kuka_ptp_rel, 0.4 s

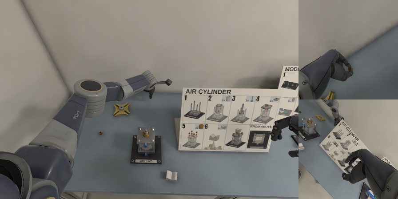R joints 80 69 -55 116 85 -93 -2, 402 -293 290, 0 0 -100, 87 50 0, 34, tips 15 22 125, 23 71 125, 6 71 125, -10 41 66, -21 39 60. L joints 9 76 -106 27 67 -43 52, 743 181 47, 0 0 -100, -96 -27 0, 1, tips 15 -34 124, 16 -56 126, 6 -44 63, -10 -41 56, -22 -41 51. Torso joints 653. Base. Head 15 45. Camera 113 20 667, 68 18 -71, 26 -97 0

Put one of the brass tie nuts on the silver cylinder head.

R: PTP_REL {A1 0.03, A2 -0.02, A3 0.00, A4 0.05, A5 0.00, A6 0.00, A7 0.01}
R: GRIP(34.1)
L: PTP_REL {A1 1.30, A2 0.89, A3 -0.36, A4 2.83, A5 -0.85, A6 -0.90, A7 1.59}
L: GRIP(0.0)
L: SET_middle({middle_x 0.1, middle_y -1.1, middle_z -0.2})
L: SET_ring({ring_x -0.9, ring_y -0.7, ring_z -0.5})
